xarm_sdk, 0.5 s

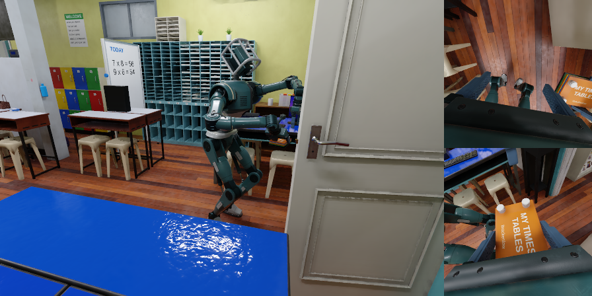R 460 -196 159, 0 76 -65, 100 0 0, 90. L 481 11 215, 0 0 -100, 0 -100 0, 110. Base. Camera 875 -1409 540, -53 78 -33, 82 57 1
right.set_servo_cartesian([459.8, -196.0, 158.6, -180.0, -49.8, 89.7])
right.set_gripper_position(692)
left.set_servo_cartesian([480.8, 11.0, 215.1, -179.9, 0.1, 0.0])
left.set_gripper_position(850)
base.move(0.0, 0.0, 0.0)

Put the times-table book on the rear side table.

right.set_servo_cartesian([459.7, -195.9, 159.2, -179.9, -49.8, 89.8])
right.set_gripper_position(616)
left.set_servo_cartesian([480.5, 11.0, 215.3, -180.0, 0.0, 0.0])
base.move(0.0, 0.0, -18.8)
